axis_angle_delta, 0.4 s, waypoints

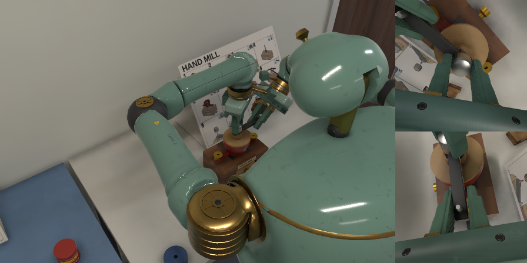R 461 -104 947, -12 71 -70, 98 17 0, 18. L 450 -34 973, 0 0 -100, -64 77 0, 26. Base. Camera -238 424 1731, 66 -31 -69, -45 -89 -2

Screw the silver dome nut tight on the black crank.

right position: 0.1 0.0 -0.1; rotation: 0.01 0.05 1.00 0.5; gripper: 3.6
left position: -0.1 0.0 -0.2; rotation: 0.02 -0.01 -1.00 0.6; gripper: 4.1
base: 0.0 0.0 0.0
